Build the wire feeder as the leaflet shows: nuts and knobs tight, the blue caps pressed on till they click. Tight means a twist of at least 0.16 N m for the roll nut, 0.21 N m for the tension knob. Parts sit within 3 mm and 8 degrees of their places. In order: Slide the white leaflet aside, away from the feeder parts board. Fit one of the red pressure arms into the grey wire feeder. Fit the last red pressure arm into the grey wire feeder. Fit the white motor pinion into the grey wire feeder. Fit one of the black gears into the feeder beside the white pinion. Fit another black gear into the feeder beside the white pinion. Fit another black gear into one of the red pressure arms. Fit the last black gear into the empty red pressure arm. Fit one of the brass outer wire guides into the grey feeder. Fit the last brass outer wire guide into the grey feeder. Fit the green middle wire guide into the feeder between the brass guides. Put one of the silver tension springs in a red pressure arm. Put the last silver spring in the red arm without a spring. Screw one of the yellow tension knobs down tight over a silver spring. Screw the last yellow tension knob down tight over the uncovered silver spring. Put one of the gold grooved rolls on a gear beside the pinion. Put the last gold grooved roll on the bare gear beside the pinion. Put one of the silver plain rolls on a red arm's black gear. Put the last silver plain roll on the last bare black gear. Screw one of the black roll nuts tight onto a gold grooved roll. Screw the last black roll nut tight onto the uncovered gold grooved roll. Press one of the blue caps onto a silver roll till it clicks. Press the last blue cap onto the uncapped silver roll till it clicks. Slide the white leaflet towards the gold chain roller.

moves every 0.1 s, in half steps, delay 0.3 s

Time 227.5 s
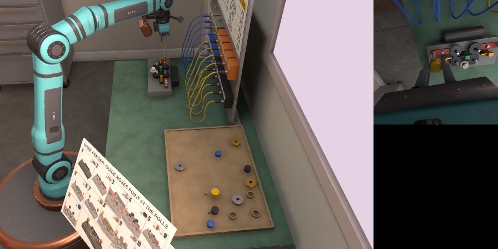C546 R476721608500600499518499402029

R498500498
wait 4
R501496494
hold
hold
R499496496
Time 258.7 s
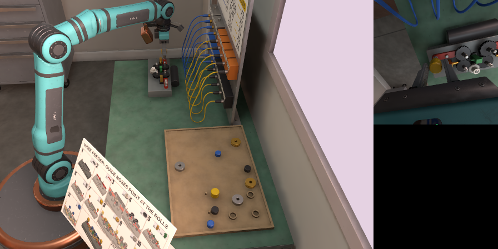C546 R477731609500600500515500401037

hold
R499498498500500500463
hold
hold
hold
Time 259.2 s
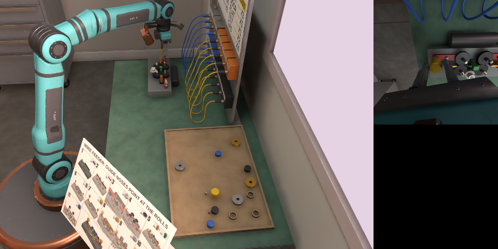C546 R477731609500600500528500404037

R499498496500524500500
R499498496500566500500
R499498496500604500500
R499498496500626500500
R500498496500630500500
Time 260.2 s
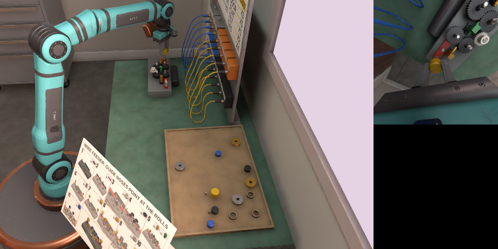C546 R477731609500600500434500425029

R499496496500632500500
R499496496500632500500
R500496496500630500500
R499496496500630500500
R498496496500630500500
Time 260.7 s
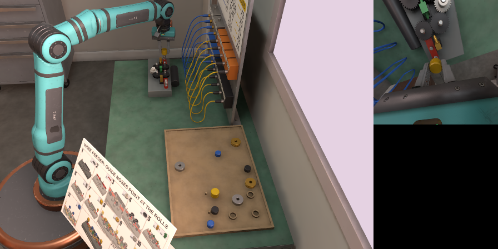C546 R477731609500600500401500516029

R499496496500632500500
R498496496500632500500
R499496497500630500500
R499496497500630500500
R498496496500630500500
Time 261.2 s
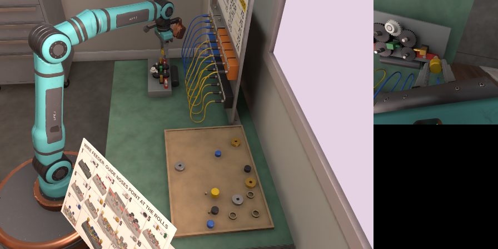C546 R477732609500600500461500592029

R500496496500630500500
R499496496500630500500
R498496496500632500500
R499496496500632500500
R500496497500624500500
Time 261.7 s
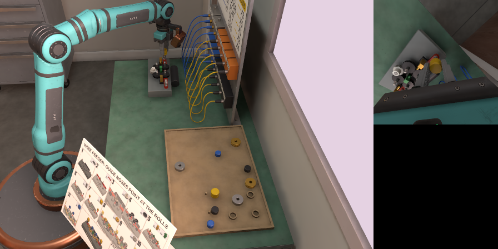C546 R477732609500600500556500583029

R499496497500612500500
R499496498500594500500
R498496498500576500500
R500496498500554500500
hold
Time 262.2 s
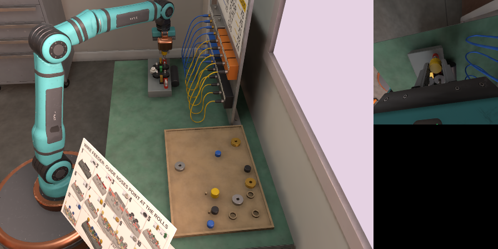C546 R477732609500600500600500505029

hold
hold
hold
R499496496500504500510
R499496496500502500508
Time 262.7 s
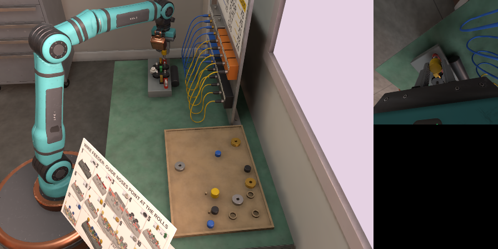C546 R477732609500600500597500477029

hold
hold
R500488498
R500470498
R500454482502500500505
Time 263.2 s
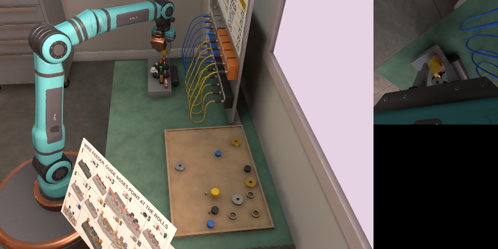C546 R477731609500600500597500476037

R499448453502498500500
R498458418500492500500
R499474387500482500500
R503492372500472500500
R505500362500464500500
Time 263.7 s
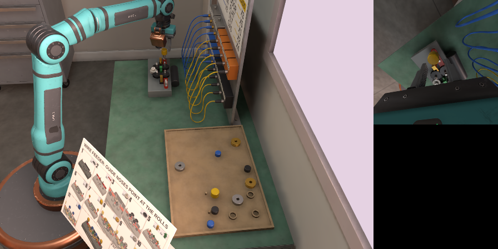C546 R477724604500600500597500476042

R507504361500458500500
R507504363498454500500
R510506364498452498500
R512506364498452498500
R516504365498452498500
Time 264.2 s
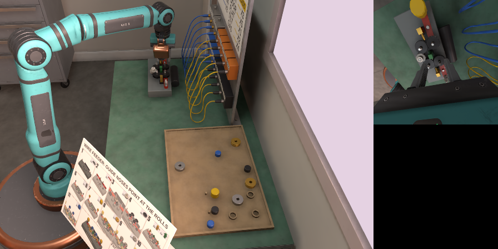C546 R478723576500600501600500500042

R518504365498452500500
R519504366498452499500
R521506366498454499500
R523506366498454499500
R525506366498452499500
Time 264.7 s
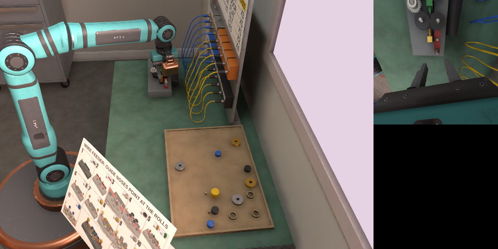C546 R481725547500600500593500537042

R528506367498452499500
R530506369498452499500
R533504368498452499500
R535504369499452499500
R536504369499452499500
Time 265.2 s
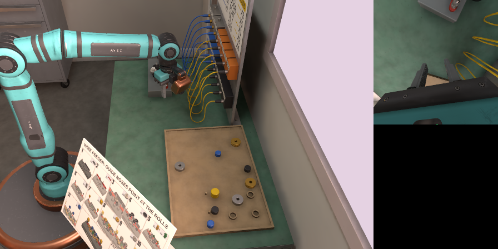C546 R487726518500600501574500567042

R539506370497452500500
R543506372497452499500
R546506372497452499500
R547506373499452498500
R548506373498452501500
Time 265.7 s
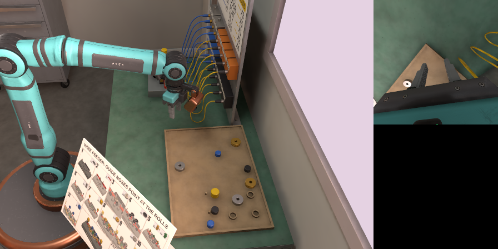C546 R495728489500600501545500589042

R551506375498452501500
R553506376498452500500
R553504377498454498500
R554504378498454498500
R557506378498452498500
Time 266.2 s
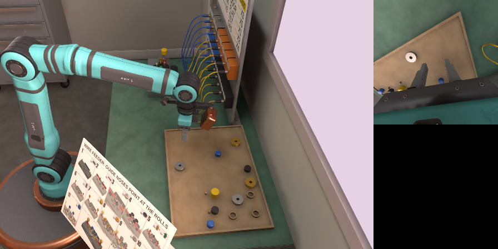C546 R505730461499600500510500599042

R559506380500452500500
R563506380500456500500
R564506381498460500500
R561510389498468499500
R553518402498478499500
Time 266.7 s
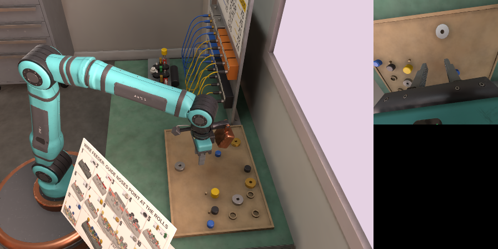C546 R518731434500600501474499597042

R540528426
R526532453498496499500
R513526477
R504514493
hold
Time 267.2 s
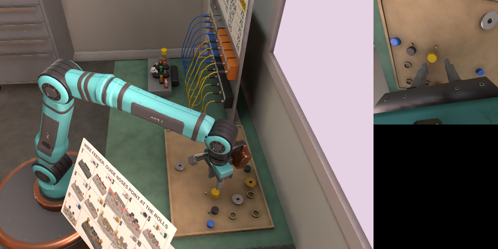C546 R531736413500600500456500590042

hold
R497498501
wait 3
R496496503
R496496505
hold
hold
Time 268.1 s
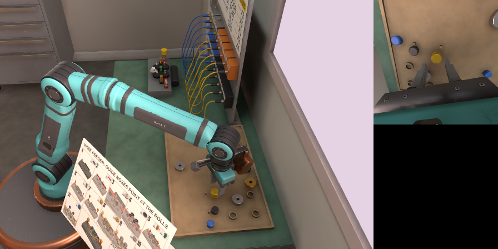C546 R532739411500600500456500590042

hold
R494514499
R492530498
R492542498
R494540499
R496534500
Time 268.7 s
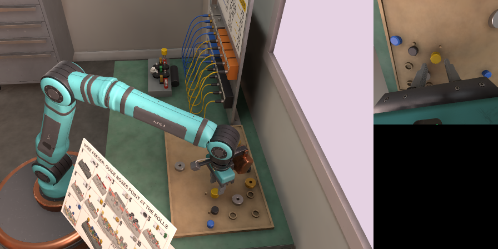C546 R531739411500600500456500590042

R497524501
R497514501
hold
hold
hold
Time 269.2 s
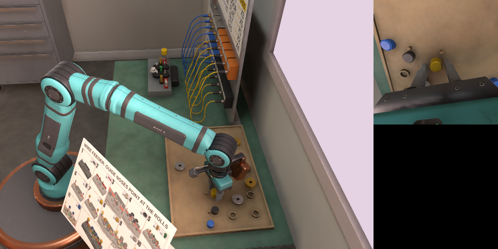C546 R531748411500600500456500590042

R497496501500500500460
R497496501500500500460
R497496501500500500461
hold
hold
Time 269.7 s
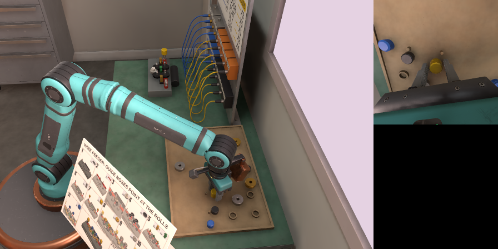C546 R531749411500600500456500590030

hold
R497478501
R495460506
R480442528501496498500
R462440555501490498500
R446448583500478500500
R438464598500468500500
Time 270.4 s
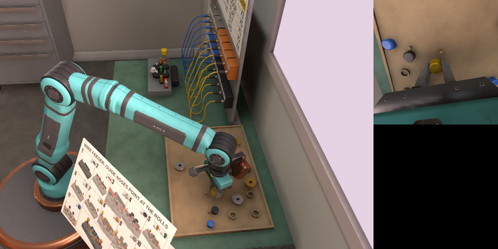C546 R530745411500600500456500590029

R437476604500460500500
R439480603502456501500
R440480602502454501500
R442482603502454501500
R445482603500452500500
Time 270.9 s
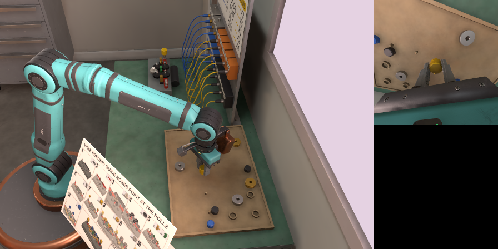C546 R519737430501600499438501579029

R446482605500452500500
R450482606503452500500
R450482607503454501500
R453482606503454501500
R455482607500454500500
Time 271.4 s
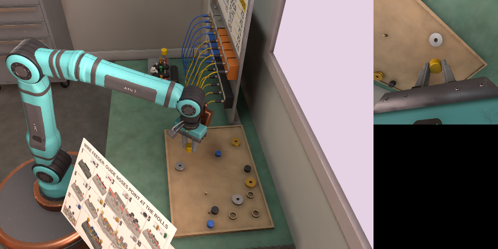C546 R507733453500600499414501551029

R456482609500454500500
R458482611500454500500
R459482612502454500500
R462482611502452500500
R465482611502452502500
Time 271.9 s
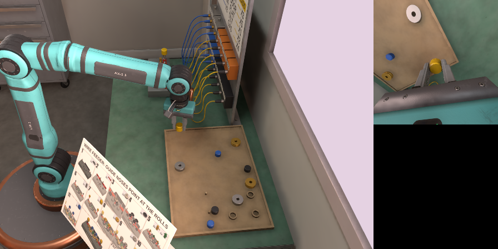C546 R497730476500600499402500518029

R467482612502452502500
R470482612502454502500
R471482613502454500500
R473482615500454500500
R474482615500454500500
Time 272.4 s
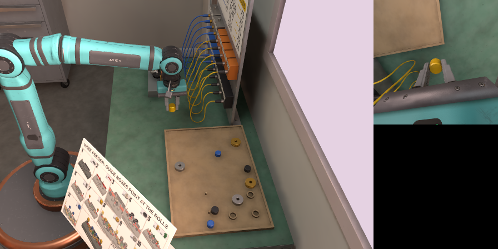C546 R489727501500600500402500482029

R476482615502454501500
R478484615502454501500
R481484617502454501500
R483484620502456501500
R485494614502466501500
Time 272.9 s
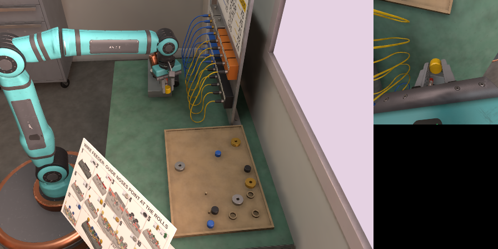C546 R484723526500600499414500449029

R486504602503476500500
R492518572
R494524545
R499520520
R500510508500500500500
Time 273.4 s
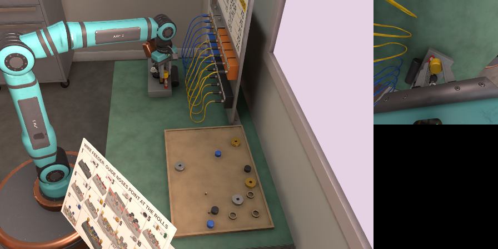C546 R481722550500600500431500428029

hold
R499498499
hold
hold
hold
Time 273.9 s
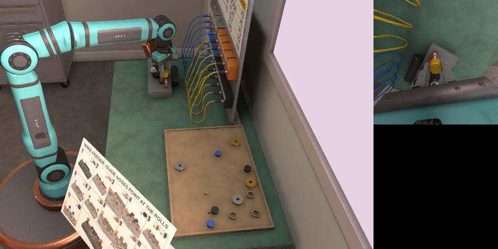C546 R480726554500600500432500427029

hold
R500498497
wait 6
R500506500
R501512499
R501518499
R500516500
R499514499
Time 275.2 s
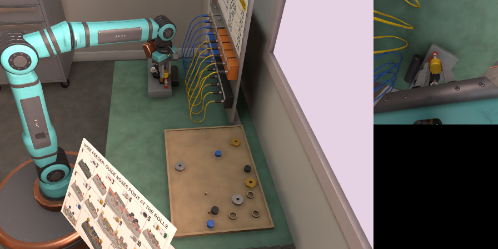C546 R481726554500600500432500427029

R499512499
hold
R499502499
hold
hold
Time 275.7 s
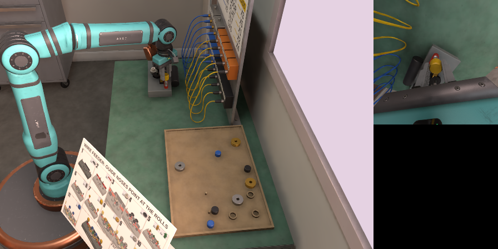C546 R481730554500600500432500427029

R499500499500542500500
R499500499500586500500
R499500499500618500500
R498500499500626500500
R498500499500626500500
R498500498500626500500
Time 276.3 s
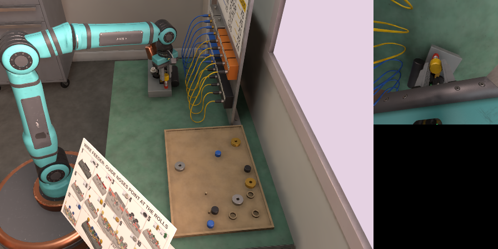C546 R481730554500600500418500443029

R498500498500626500500
R500500498500628500500
R499500498500628500500
R499500498500628500500
R499500499500626500500
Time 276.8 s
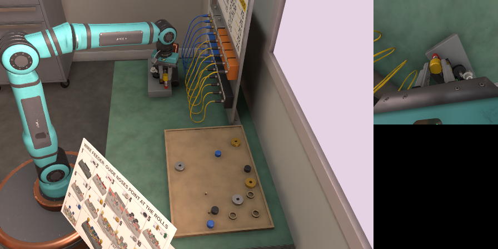C546 R481730554500600500406500535029

R500500497500626500500
R499500497500628500500
R500500498500628500500
R500500498500628500500
R500500498500626500500
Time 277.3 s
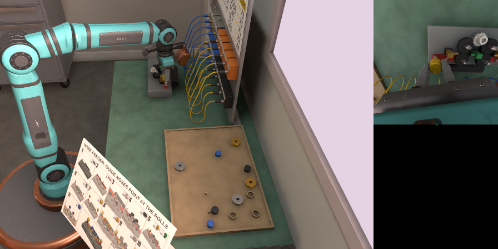C546 R481730554500600500475500597029

R499500498500626500500
R501500497500628500500
R500498497500628500500
R500498497500628500500
R499498497500626500500
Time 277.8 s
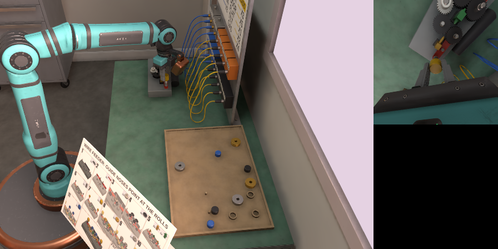C546 R481730554500600500566500575029

R499498496500626500500
R498498496500628500500
R500498496500624500500
R499498496500602500500
R498498496500574500500
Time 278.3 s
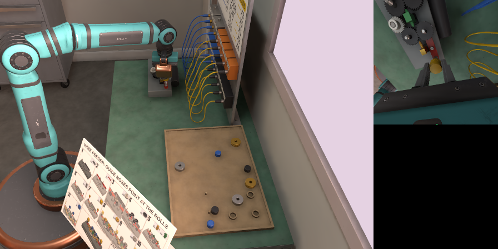C546 R481731554500600500599500489029

R498498497500544500500
hold
hold
hold
hold
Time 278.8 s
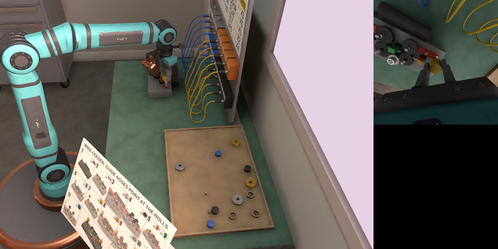C546 R481731554500600500568500427029

R498498496500500500510
R498498496500500500508
hold
hold
R499498502498476499500
R499498502498434499500
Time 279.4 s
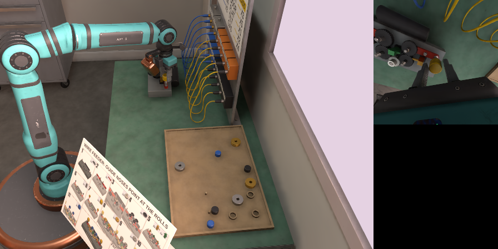C546 R481731554500600500566500425037

R497498500500394500500
R499498498500376500500
R499498498500370500500
R499498498500370500500
R498498498500370500500
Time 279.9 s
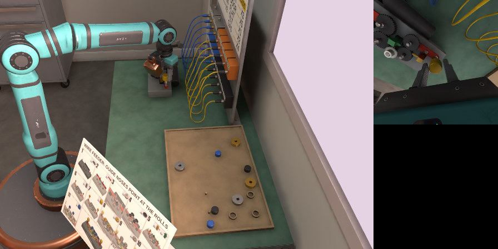C546 R481731554500600500586500450037

R498498498500370500500
R498496499501370498500
R498496499501370498500
R497498500501370498500
R497498500500370500500
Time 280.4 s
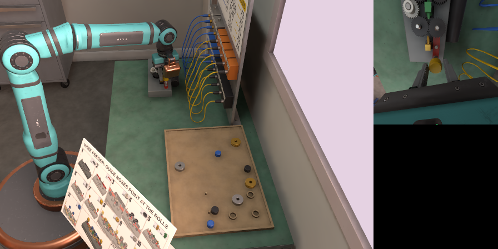C546 R481731554500600500589500545037

R497498499500370500500
R499498498500370500500
R498498498500370500500
R498498498500370500500
R498498499500370500500
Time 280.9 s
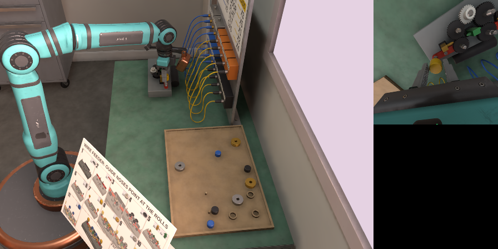C546 R481731554500600500510500599037

R498496499500370500500
R498498499500370500500
R499498498500372500500
R499498498500372500500
R499498498500370500500
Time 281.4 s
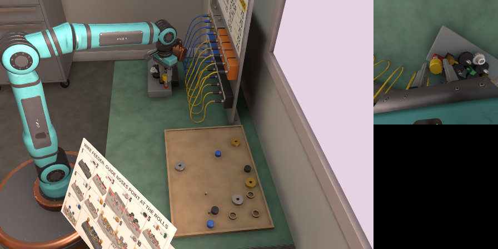C546 R481731554500600499422500562037

R500496498500370500500
R498498500500370502500
R498498499499370502500
R498498499500370500500
R498498499500384500500
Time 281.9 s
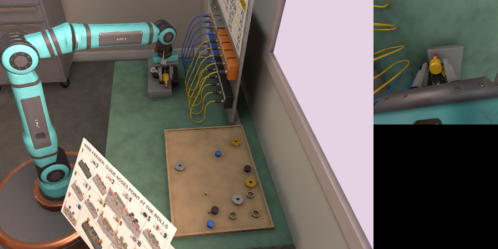C546 R481731554501600500405501468037

R499496498500408500500
R498498501500440500500
hold
R496498501500490500500
hold
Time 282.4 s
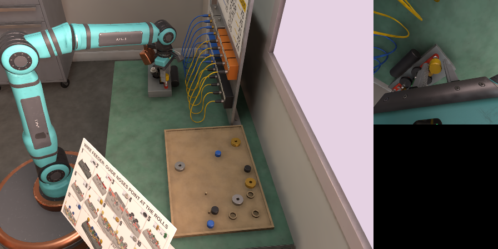C546 R481731554500600500467500405037

hold
R500496498500500500463
hold
hold
hold
